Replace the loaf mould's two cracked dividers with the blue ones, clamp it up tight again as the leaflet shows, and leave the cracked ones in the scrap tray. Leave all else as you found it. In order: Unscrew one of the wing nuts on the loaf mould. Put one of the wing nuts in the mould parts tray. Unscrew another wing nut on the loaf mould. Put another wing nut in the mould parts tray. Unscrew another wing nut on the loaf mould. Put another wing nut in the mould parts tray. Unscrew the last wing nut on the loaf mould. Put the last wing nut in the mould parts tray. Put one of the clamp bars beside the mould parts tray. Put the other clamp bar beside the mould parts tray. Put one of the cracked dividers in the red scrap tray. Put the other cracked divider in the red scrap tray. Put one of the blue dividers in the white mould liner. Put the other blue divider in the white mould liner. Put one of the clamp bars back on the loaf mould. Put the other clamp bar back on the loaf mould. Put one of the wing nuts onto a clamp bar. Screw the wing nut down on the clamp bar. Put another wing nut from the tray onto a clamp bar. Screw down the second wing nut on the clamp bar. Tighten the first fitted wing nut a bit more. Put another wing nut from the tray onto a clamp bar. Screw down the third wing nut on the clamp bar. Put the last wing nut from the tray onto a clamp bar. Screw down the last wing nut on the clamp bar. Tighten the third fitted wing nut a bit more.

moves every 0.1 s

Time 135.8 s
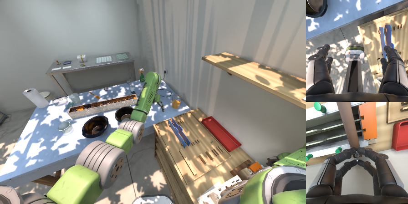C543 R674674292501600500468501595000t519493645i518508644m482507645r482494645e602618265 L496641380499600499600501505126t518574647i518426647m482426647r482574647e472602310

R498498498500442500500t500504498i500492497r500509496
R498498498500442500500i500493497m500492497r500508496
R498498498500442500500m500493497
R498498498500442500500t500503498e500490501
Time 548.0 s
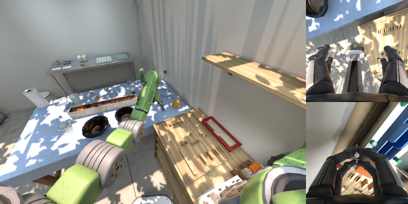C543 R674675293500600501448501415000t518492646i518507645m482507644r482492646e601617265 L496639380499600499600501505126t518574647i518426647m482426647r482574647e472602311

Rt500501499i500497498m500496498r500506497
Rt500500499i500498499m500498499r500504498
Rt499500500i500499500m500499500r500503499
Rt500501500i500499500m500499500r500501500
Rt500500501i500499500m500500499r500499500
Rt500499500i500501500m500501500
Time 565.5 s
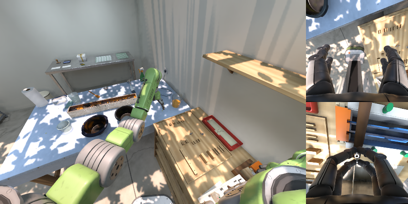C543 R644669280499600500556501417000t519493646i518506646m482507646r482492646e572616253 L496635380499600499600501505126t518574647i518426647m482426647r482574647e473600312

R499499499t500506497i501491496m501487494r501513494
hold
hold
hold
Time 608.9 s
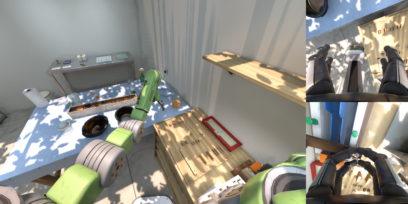C543 R644674279500600501418501442000t519491646i518506645m482508645r482494645e572625253 L496638380499600499600501505126t518574647i518426647m482426647r482574647e473601311

R500498498500557500500
R499498498500558500500
R499499498499558500500
R499499498499557500500
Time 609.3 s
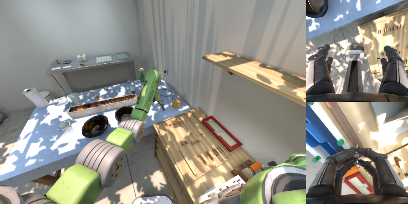C543 R644674278501600500402501522000t519492646i518506645m482508645r482494645e573629253 L496638380499600499600501505126t518574647i518426647m482426647r482574647e473601311

R499498498500557500500
R499498498500553500500
R499498498500546500500
R499498498500528500500i500494498r500506498
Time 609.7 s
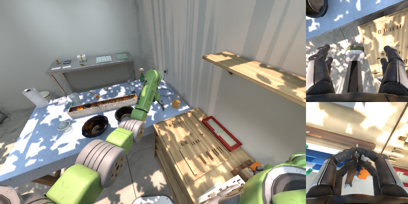C543 R643673278501600500440501580000t519492646i518507645m482509646r482494645e573633253 L496638380499600499600501505126t518574647i518426647m482426647r482574647e472601311

R499498498500511500500
hold
Rt500504498i500495498m500493497r500505498
Rt500503499i500496499m500495498r500503499
Rt500501499i500499499m500498499r500501499
Rt500499500i500501500m500501500r500499500
Rt500499500r500499500
Rt500498500i500501500m500501500r500498500
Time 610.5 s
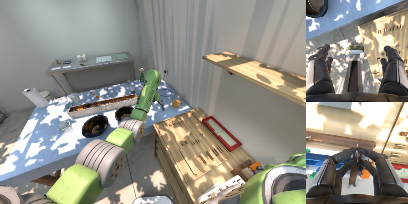C543 R644673278501600500444501583002t519491646i518509646m482511646r482493645e574633254 L496638380499600499600501505126t518574647i518426647m482426647r482574647e473601311

Rt500497500i500502500m500502500r500497500
Rt500495500i500505500m500505500r500493500
Rt500489501i500512501m500511500r500487501
Rt500488501i500513501m500512500r500486501
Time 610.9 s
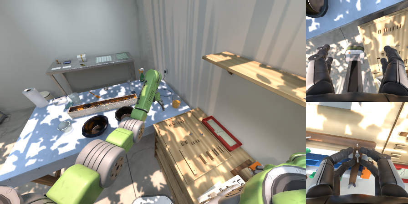C543 R644673278501600499443501582018t519482646i518516646m482517646r482484646e574633254 L496638380499600499600501505126t518574647i518426647m482426647r482574647e473601311

hold
Ri500506500
hold
R499499499500498500500r500499500
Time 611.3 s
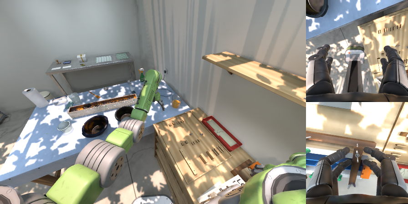C543 R644673278501600499443501582032t519476647i518524646m482524646r482476646e574633254 L496638380499600499600501505126t518574647i518426647m482426647r482574647e473601311

R499499499500484500500
R499499499500467500500
R498500499500454500500
R499499499500447500500
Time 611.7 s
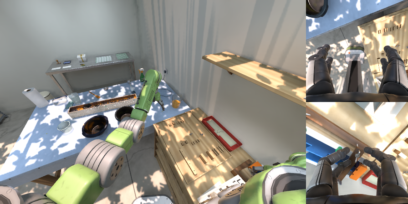C543 R644673278501600500410501544033t519476647i518524646m482524646r482476646e573631254 L496638380499600499600501505126t518574647i518426647m482426647r482574647e473601311

R499499499501443500500
R499499499501442500500
R499499498500443499500
R499499499500443499500
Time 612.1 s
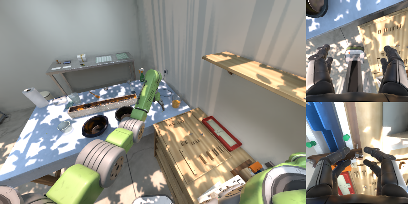C543 R644673279501600501407501463033t519476647i518524646m482524646r482476646e572628253 L496638380499600499600501505126t518574647i518426647m482426647r482574647e473601311

R498499499500443500500
R499499499500442500500
R499499499500442500500
R499498499500443500500
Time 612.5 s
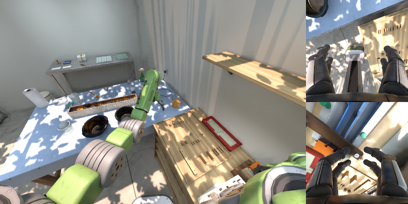C543 R644673279500600500465500406033t519476647i518524646m482524646r482476646e572624253 L496638380499600499600501505126t518574647i518426647m482426647r482574647e473601311

R499498499501443500500e498487500
R499499498501443500500 Le500501501
R499499498500447500500e499490500
R498500499500455500500
